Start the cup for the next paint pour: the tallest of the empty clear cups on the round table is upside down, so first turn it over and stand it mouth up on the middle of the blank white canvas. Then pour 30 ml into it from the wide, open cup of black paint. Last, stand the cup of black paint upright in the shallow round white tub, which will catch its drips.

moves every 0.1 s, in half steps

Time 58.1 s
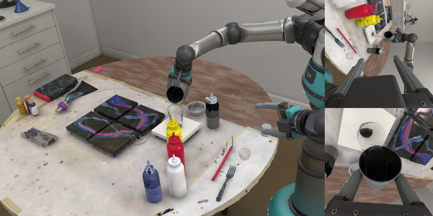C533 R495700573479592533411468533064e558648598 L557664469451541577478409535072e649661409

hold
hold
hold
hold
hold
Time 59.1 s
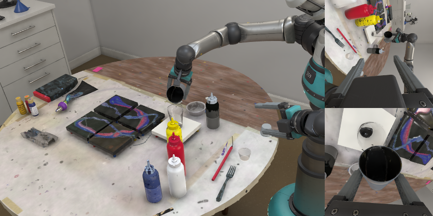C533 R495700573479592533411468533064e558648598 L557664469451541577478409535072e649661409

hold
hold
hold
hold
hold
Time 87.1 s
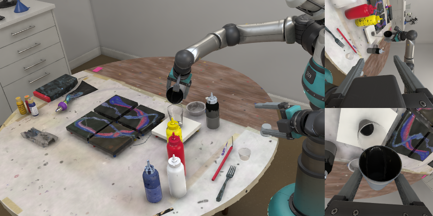C533 R494698572481588544410467529064e555647591 L557664469451541577478409535072e649661409

hold
hold
hold
hold
hold
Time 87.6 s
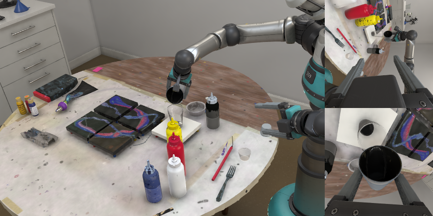C533 R494698572481588544410467529064e555647591 L557664469451541577478409535072e649661409

hold
hold
hold
hold
hold
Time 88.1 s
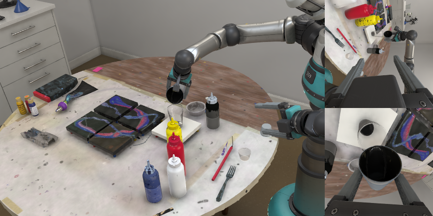C533 R494698572481588544410467529064e555647591 L557664469451541577478409535072e649661409

hold
hold
hold
hold
hold
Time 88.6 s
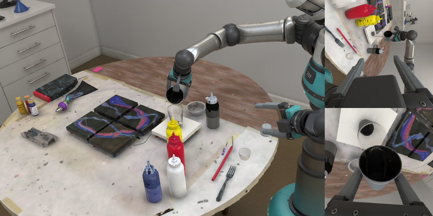C533 R494698572481588544410467529064e555647591 L557664469451541577478409535072e649661409

hold
hold
hold
hold
hold
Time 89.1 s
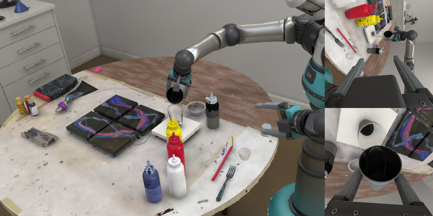C533 R494698572481588544410467529064e555647591 L557664469451541577478409535072e649661409

hold
hold
hold
hold
hold
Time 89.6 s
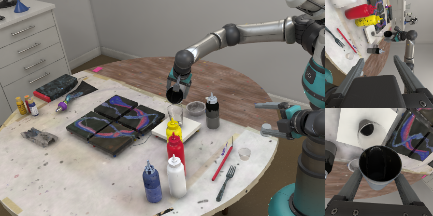C533 R494698572481588544410467529064e555647591 L557664469451541577478409535072e649661409

hold
hold
hold
hold
hold
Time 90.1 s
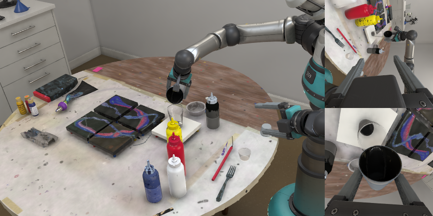C533 R494698572481588544410467529064e555647591 L557664469451541577478409535072e649661409

hold
hold
hold
hold
hold
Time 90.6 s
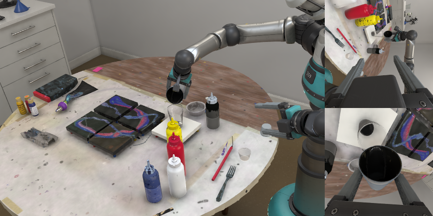C533 R494698572481588544410467529064e555647591 L557664469451541577478409535072e649661409

hold
hold
hold
hold
hold
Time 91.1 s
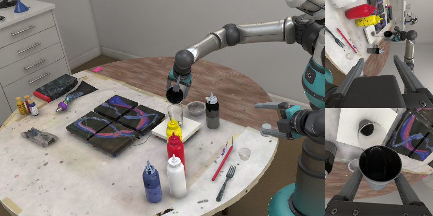C533 R494698572481588544410467529064e555647591 L557664469451541577478409535072e649661409

hold
hold
hold
hold
hold
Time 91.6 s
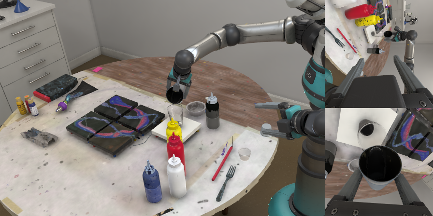C533 R494698572481588544410467529064e555647591 L557664469451541577478409535072e649661409

hold
hold
hold
hold
hold
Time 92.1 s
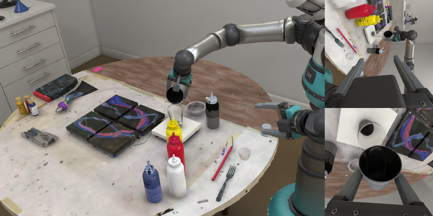C533 R494698572481588544410467529064e555647591 L557664469451541577478409535072e649661409

hold
hold
hold
hold
hold
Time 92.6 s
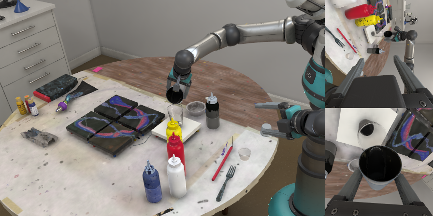C533 R494698572481588544410467529064e555647591 L557664469451541577478409535072e649661409

hold
hold
hold
hold
hold
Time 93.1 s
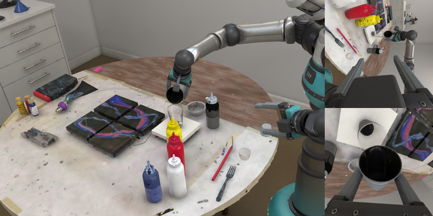C533 R494698572481588544410467529064e555647591 L557664469451541577478409535072e649661409

hold
hold
hold
hold
hold
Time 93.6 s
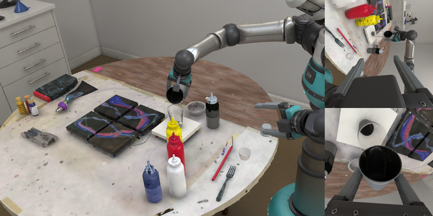C533 R494698572481588544410467529064e555647591 L557664469451541577478409535072e649661409

hold
hold
hold
hold
hold
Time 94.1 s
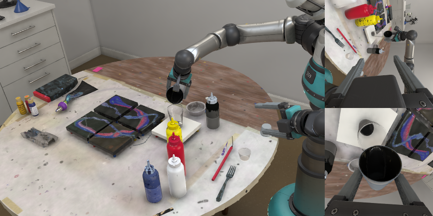C533 R494698572481588544410467529064e555647591 L557664469451541577478409535072e649661409

hold
hold
hold
hold
hold
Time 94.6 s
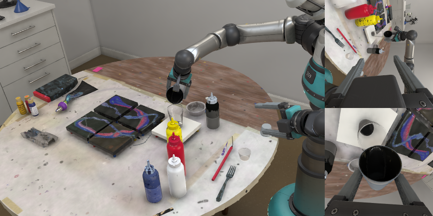C533 R494698572481588544410467529064e555647591 L557664469451541577478409535072e649661409

hold
hold
hold
hold
hold
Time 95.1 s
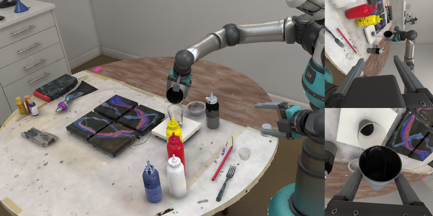C533 R494698572481588544410467529064e555647591 L557664469451541577478409535072e649661409

hold
hold
hold
hold
hold
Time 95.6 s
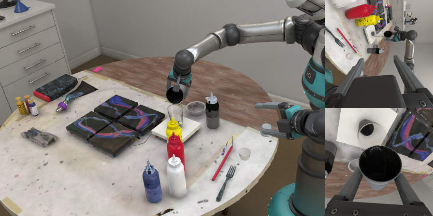C533 R494698572481588544410467529064e555647591 L557664469451541577478409535072e649661409

hold
hold
hold
hold
hold
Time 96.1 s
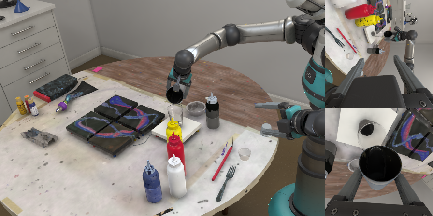C533 R494698572481588544410467529064e555647591 L557664469451541577478409535072e649661409

hold
hold
hold
hold
hold
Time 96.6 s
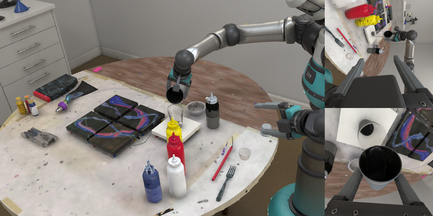C533 R494698572481588544410467529064e555647591 L557664469451541577478409535072e649661409

hold
hold
hold
hold
hold
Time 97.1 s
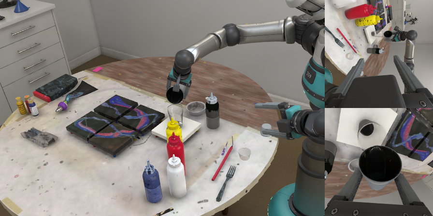C533 R494698572481588544410467529064e555647591 L557664469451541577478409535072e649661409

hold
hold
hold
hold
hold
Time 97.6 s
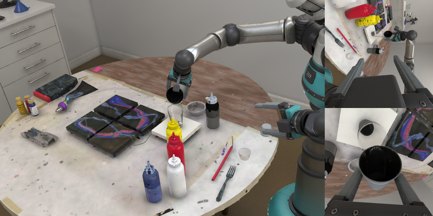C533 R494698572481588544410467529064e555647591 L557664469451541577478409535072e649661409

hold
hold
hold
hold
hold
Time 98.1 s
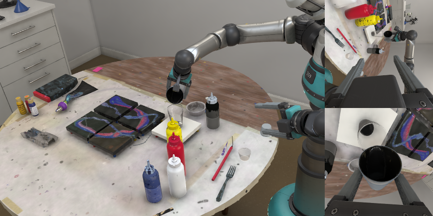C533 R494698572481588544410467529064e555647591 L557664469451541577478409535072e649661409

hold
hold
hold
hold
hold
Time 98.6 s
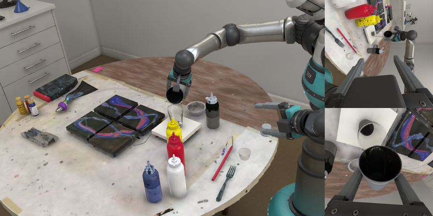C533 R494698572481588544410467529064e555647591 L557664469451541577478409535072e649661409

hold
hold
hold
hold
hold
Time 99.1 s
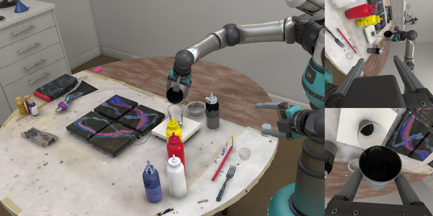C533 R494698572481588544410467529064e555647591 L557664469451541577478409535072e649661409

hold
hold
hold
hold
hold
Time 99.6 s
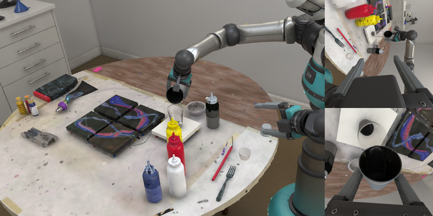C533 R494698572481588544410467529064e555647591 L557664469451541577478409535072e649661409

hold
hold
hold
hold
hold
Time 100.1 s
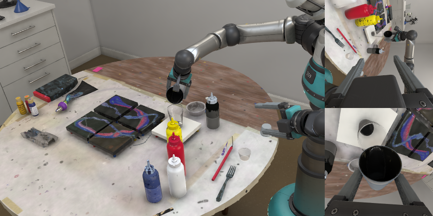C533 R494698572481588544410467529064e555647591 L557664469451541577478409535072e649661409

hold
hold
hold
hold
hold
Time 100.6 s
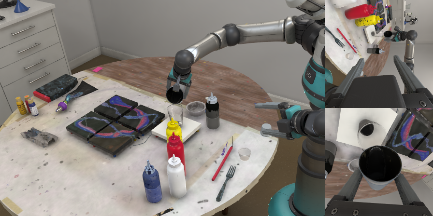C533 R494698572481588544410467529064e555647591 L557664469451541577478409535072e649661409

hold
hold
hold
hold
hold
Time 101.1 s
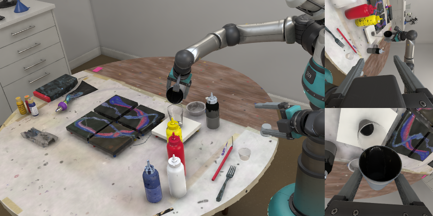C533 R494698572481588544410467529064e555647591 L557664469451541577478409535072e649661409

hold
hold
hold
hold
hold
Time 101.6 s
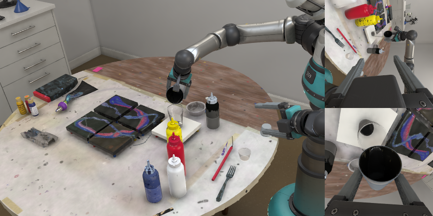C533 R494698572481588544410467529064e555647591 L557664469451541577478409535072e649661409

hold
hold
hold
hold
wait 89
R500500500496500502500
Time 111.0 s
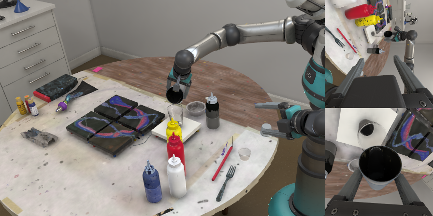C533 R494698572481588544410467529064e555647591 L557664469451541577478409535072e649661409

R500500502494500501500
R502500502488500503500
R500502502481500504500
R500504504473500505500
R500504504469500507500
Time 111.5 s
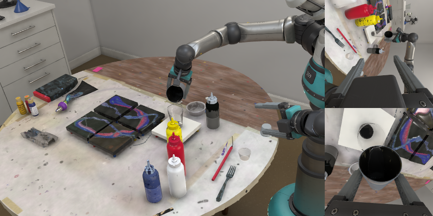C533 R494699572478593531411468533064e558647598 L557664469451541577478409534072e649661409

R500504502467500509500
R500504500467500509500
R500504498467500507500
R500502498469500507500
R500502498473500507500
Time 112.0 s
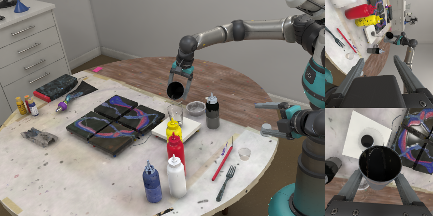C533 R494700572471596502413473542064e566650610 L557664469451541577478409534072e649661409

R500502498477500506500
R500500498485500505500
R500500500492500503500
R500500500
R500500500498500500500
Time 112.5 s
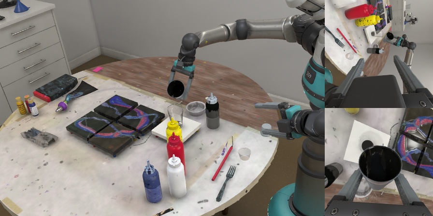C533 R494700572468594490414475546064e570651614 L557664469451541577478409534072e649661409

hold
R500500500
hold
hold
hold
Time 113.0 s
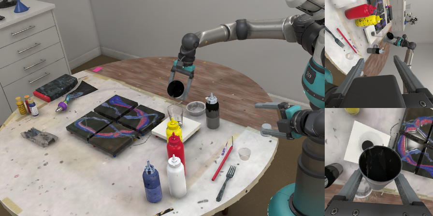C533 R494700572468594490414476546064e570651614 L557664469451541577478409535072e649661409

hold
hold
hold
hold
hold
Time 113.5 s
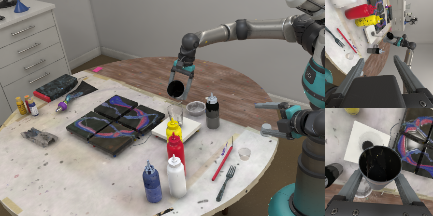C533 R494700572468594490414476546064e570651614 L557664469451541577478409535072e649661409

hold
hold
hold
hold
hold
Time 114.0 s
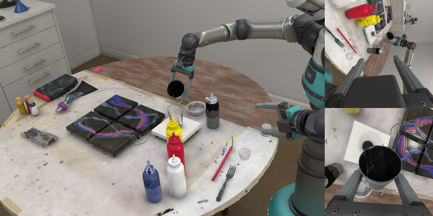C533 R494700572468594490414476546064e570651614 L557664469451541577478409534072e649661409

hold
hold
hold
hold
hold
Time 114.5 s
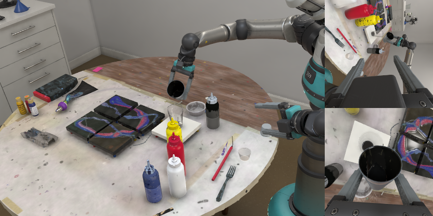C533 R494700572468594490414476546064e570651614 L557664469451541577478409534072e649661409

R500500500502500500500
R500500500504500498500
R500498500506500499500
R502498502510500497500
R502498502515500495500
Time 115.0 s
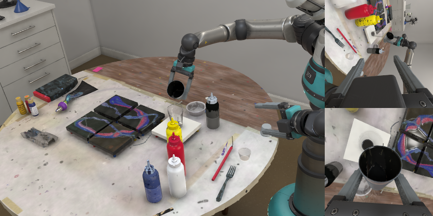C533 R495700572469595495414475544064e569651612 L557664469451541577478409535072e649661409

R500498502517500496500
R500498502521500496500
R500498502523500496500
R500498500523500494500
R500496500525500495500
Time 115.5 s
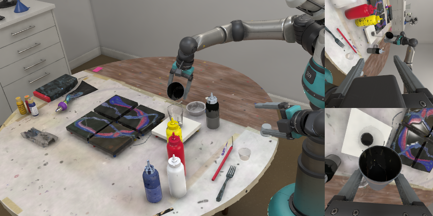C533 R495700572473596512413471539064e563649606 L557664469451541577478409535072e649661409

R500494500525500495500
R500494500525500495500
R500498498525500493500
R498498498523500494500
R498496498521500496500
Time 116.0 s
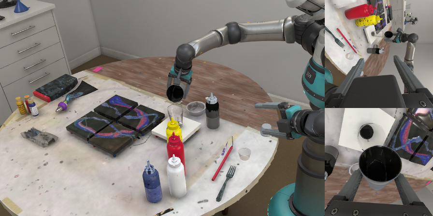C533 R494698572479592534411468532064e557647597 L557664469451541577478409535072e649661409

R500496498519500496500
R500498496515500495500
R500498498512500497500
R500498500508500499500
R500498498504500498500
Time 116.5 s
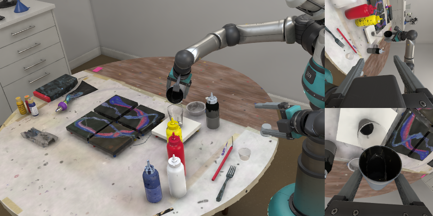C533 R494698572481587545410466528064e555646591 L557664469451541577478409535072e649661409

hold
hold
hold
hold
hold
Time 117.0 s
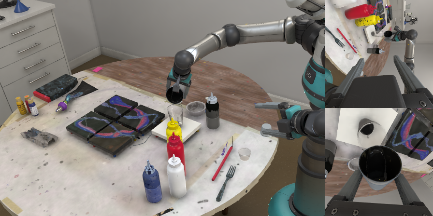C533 R494698571482587546410467528064e554646590 L557664469451541577478409534072e649661409

hold
hold
hold
hold
hold
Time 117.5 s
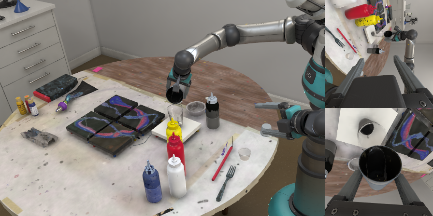C533 R494698571482587546410467528064e554646590 L557664469451541577478409534072e649661409

hold
hold
hold
hold
hold
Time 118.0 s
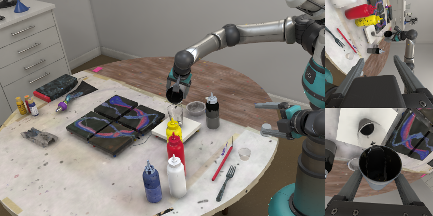C533 R494698572482587546410467528064e554646590 L557664469451541577478409534072e649661409

hold
hold
hold
hold
hold
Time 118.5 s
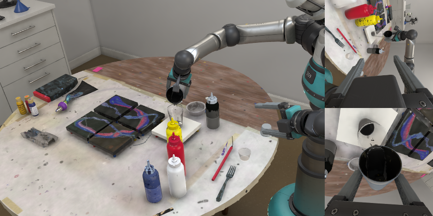C533 R494698572482587546410467528064e554646590 L557664469451541577478409535072e649661409

hold
hold
hold
hold
hold
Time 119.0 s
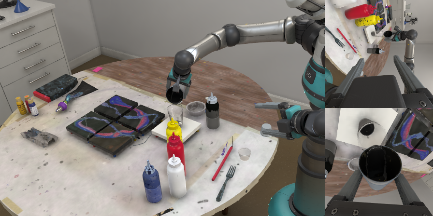C533 R494698571482587546410467528064e554646590 L557664469451541577478409535072e649661409

hold
hold
hold
hold
hold
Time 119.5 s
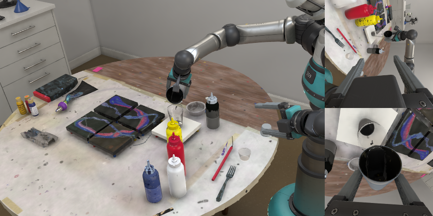C533 R494698571482587546410467528064e554646590 L557664469451541577478409535072e649661409

hold
hold
hold
hold
hold
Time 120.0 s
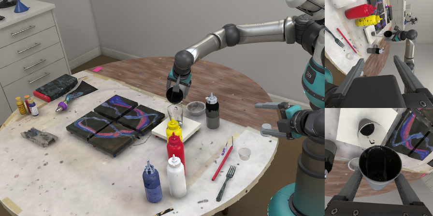C533 R494698571482587546410467528064e554646590 L557664469451541577478409535072e649661409

hold
hold
hold
hold
hold
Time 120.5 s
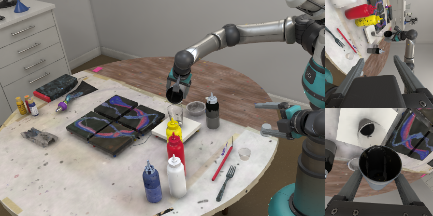C533 R494698571482587546410467528064e554646590 L557664469451541577478409535072e649661409

hold
hold
hold
hold
hold
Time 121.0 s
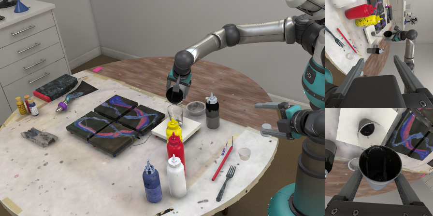C533 R494698571482587546410467528064e554646590 L557664469451541577478409534072e649661409

hold
hold
hold
hold
hold
